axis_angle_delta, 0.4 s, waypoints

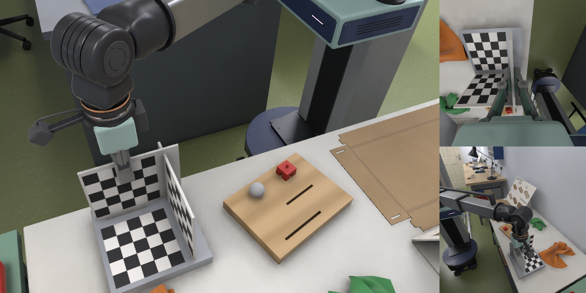R 768 483 135, 0 -1 -100, -1 -100 1, 3. Camera 799 894 615, -30 -61 -73, -91 41 3

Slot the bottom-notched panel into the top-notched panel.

position: 0.0 0.0 -0.9; gripper: 0.0
